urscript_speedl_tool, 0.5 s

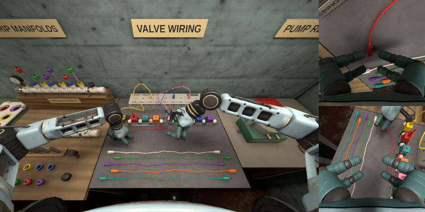R 36 429 234, -63 76 -13, -27 -6 96, 38, tips 19 -27 112, 19 27 112, -19 27 111, -19 -27 111. L -209 566 245, -8 99 -10, 91 3 -42, 22, tips 19 19 109, 19 -19 109, -19 -19 109, -19 19 109. Base. Head 0 49. Camera 590, 0 75 66, 100 0 0

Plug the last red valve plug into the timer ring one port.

speedl(in_tool([0.032, 0.068, -0.026, -0.17, 0.39, 0.28]), a=5) # right
rq_move(167) # right
set_thumb([0.000, 0.000, 0.000]) # right
set_index([0.000, 0.000, 0.000]) # right
set_middle([0.000, 0.000, 0.000]) # right
set_ring([0.000, 0.000, 0.000]) # right
speedl(in_tool([-0.004, -0.012, -0.015, 0.10, -0.41, 0.53]), a=5) # left
rq_move(204) # left
set_thumb([0.000, 0.000, 0.000]) # left
set_index([0.000, 0.000, 0.000]) # left
set_middle([0.000, 0.000, 0.000]) # left
set_ring([0.000, 0.000, 0.000]) # left
set_base([0.000, 0.000, 0.000])
set_head([0.00, 0.00])
